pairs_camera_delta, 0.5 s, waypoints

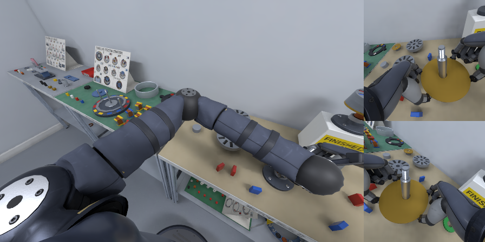R 448 156 446, -38 68 62, -2 -68 73, 33, tips 10 14 124, 14 80 125, 7 43 70, -10 41 61, -21 40 56. L 337 158 442, 36 67 65, 5 68 -73, 33, tips 10 -14 124, 14 -80 125, 6 -44 68, -10 -41 61, -21 -40 55. Base. Camera 521, 0 -73 -69

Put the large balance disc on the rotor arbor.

R: position x=-4 y=+22 z=+19 rotation rx=+0.6 ry=+0.3 rz=-0.7 grip=-16 thumb thumb_x=+5 thumb_y=+4 thumb_z=+0 index index_x=+2 index_y=-3 index_z=+0 middle middle_x=+0 middle_y=+0 middle_z=-1 ring ring_x=+0 ring_y=+0 ring_z=+0 little little_x=+0 little_y=+0 little_z=+0 | L: position x=+2 y=+21 z=+19 rotation rx=+0.3 ry=+1.1 rz=-0.6 grip=-15 thumb thumb_x=+6 thumb_y=-4 thumb_z=+0 index index_x=+1 index_y=+4 index_z=+0 middle middle_x=+0 middle_y=+0 middle_z=+0 ring ring_x=+0 ring_y=+0 ring_z=+1 little little_x=+0 little_y=+0 little_z=+1 | base forward=+0 left=+0 turn_left=+0.0
